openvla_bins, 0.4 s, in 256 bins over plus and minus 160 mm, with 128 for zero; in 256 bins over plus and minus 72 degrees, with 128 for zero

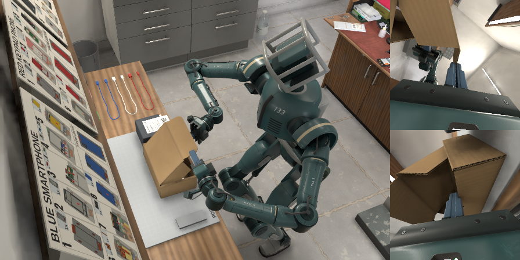R -52 62 1670, -68 61 -41, 6 61 79, 0. L -7 89 1490, -37 -69 62, -30 -55 -78, 2. Base. Camera 1359, 3 -68 -73

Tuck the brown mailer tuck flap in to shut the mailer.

134 121 124 128 128 128 32 134 142 146 108 92 161 1 128 128 128
